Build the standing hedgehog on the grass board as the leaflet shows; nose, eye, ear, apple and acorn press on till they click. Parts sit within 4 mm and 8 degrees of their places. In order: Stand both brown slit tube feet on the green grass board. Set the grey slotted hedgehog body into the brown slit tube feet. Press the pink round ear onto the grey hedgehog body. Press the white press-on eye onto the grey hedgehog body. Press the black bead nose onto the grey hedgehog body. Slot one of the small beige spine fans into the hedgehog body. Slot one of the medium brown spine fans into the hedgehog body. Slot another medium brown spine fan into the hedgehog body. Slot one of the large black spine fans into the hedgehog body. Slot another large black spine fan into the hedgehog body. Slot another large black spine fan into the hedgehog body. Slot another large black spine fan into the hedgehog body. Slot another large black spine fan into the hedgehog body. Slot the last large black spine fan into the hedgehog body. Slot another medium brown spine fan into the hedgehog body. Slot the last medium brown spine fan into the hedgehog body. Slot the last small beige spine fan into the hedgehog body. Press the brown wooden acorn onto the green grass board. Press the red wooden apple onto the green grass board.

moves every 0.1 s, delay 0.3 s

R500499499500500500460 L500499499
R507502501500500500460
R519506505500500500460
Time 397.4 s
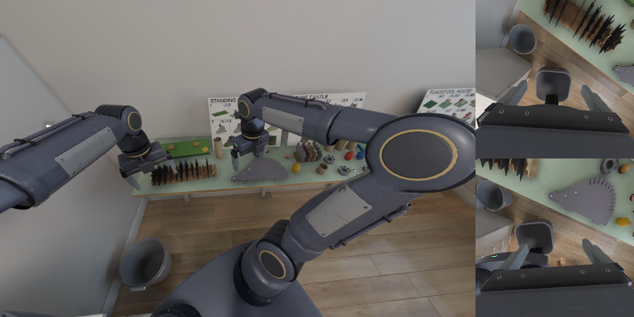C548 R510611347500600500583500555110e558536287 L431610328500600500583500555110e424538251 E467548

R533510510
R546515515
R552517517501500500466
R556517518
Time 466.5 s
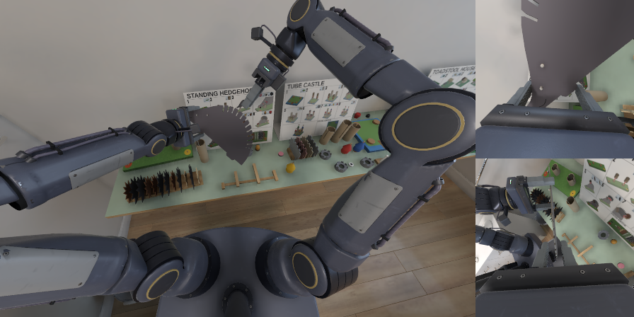C555 R505574353445582483538543582025e567538292 L464598363534548581508584447086e417534251 E500554

hold
B503505508
B507515523
R497500500500500499503 B512526539
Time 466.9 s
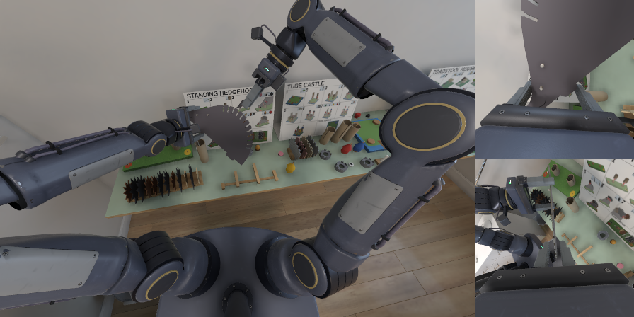C555 R505574353445582483538542583021e567538292 L464598363534548581508584447086e417534251 E500554

B516535553
B519541562
R499499498500500500497 B520544567
B519543565
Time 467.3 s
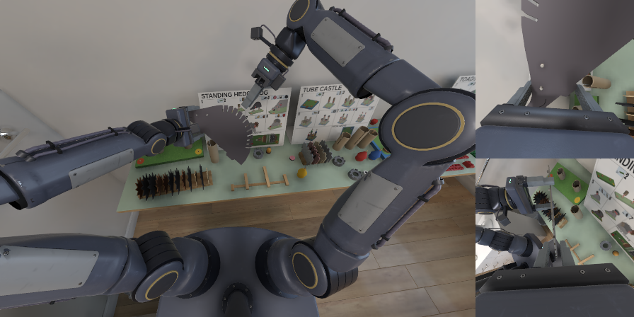C555 R505574354446582483538542583021e569538290 L464598363534548581508584447086e418534252 E500554

B517539560
R501499498 B514532549
B511522534
B506511517
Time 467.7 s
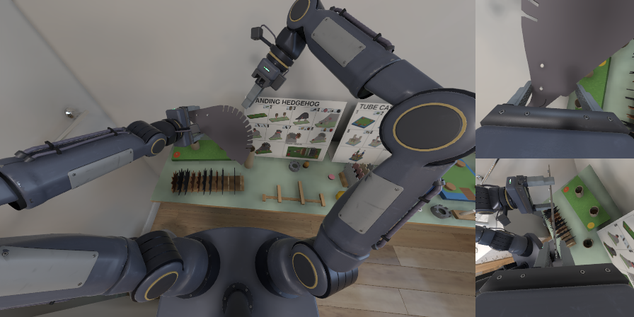C555 R505574353446582483538542582020e571538288 L464598362534548581508584447086e420534251 E500554

hold
hold
hold
hold
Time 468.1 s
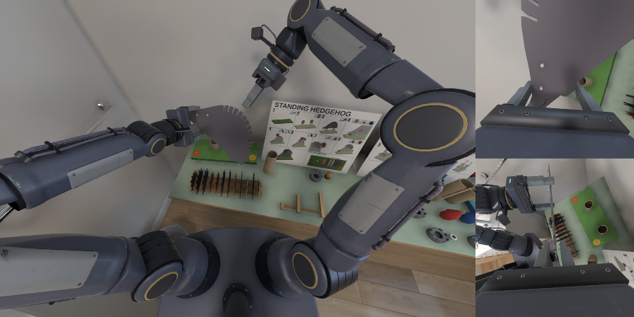C555 R506574353446582483538542583020e568538291 L465598362534548581508584447086e418534250 E500554

hold
hold
R497505497
R492512495
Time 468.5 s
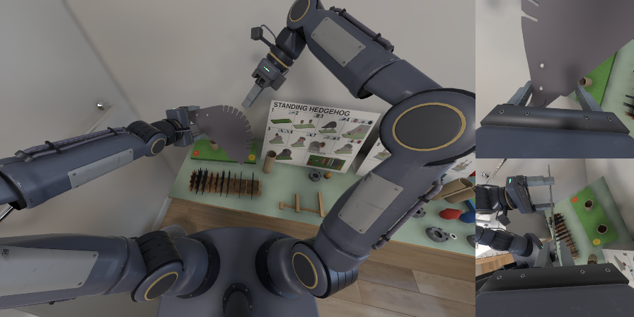C555 R505574353446582483538542583020e567538292 L464598363534548581508584447086e417534251 E500554

R490514494
R490513495
R491512496
R493510496
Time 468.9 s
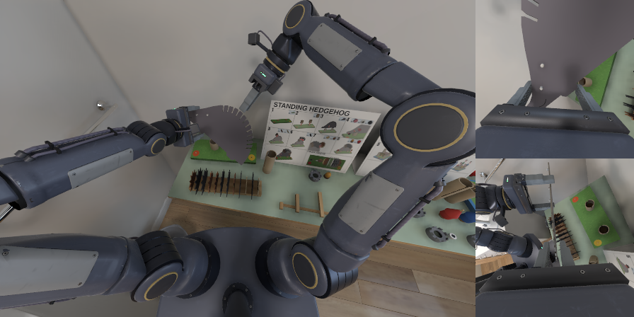C555 R503578352446582483538542583020e567538291 L464598363534548581508584447086e417534251 E500554

R497505497
hold
R501500499
R501500499500500500480
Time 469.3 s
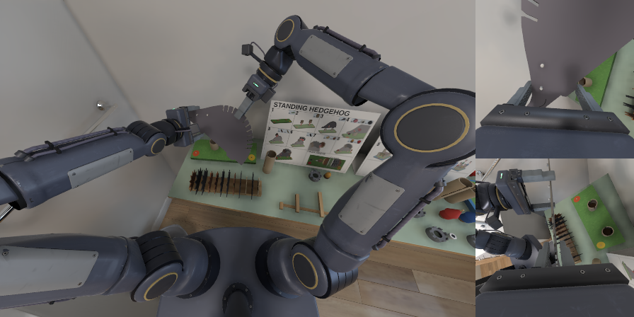C555 R499583351446582483538542583020e567538291 L464598363534548581508584447086e417534251 E500554

hold
hold
hold
hold
hold
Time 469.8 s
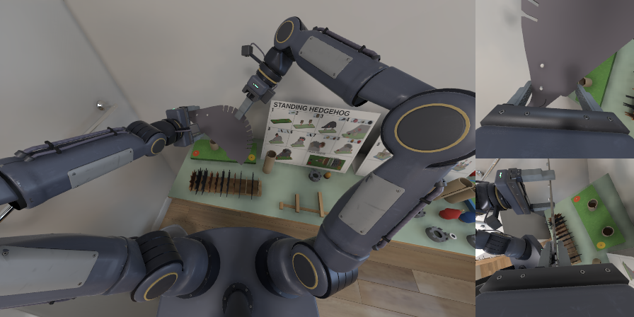C555 R499583351446582483538542583005e567538291 L464598363534548581508584447086e417534251 E500554

hold
hold
L501499499500500500514
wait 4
R500499499
L498497493
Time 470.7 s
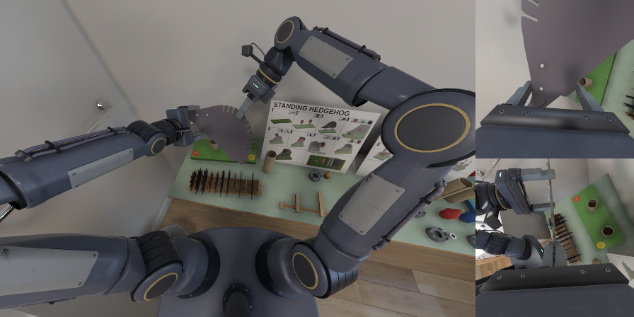C555 R499583351446582483538542583002e567538291 L464598363534548581508584447096e417534251 E500554

L494491484
L492488480499497500500
L493489481498493500500
L494491485497490500500
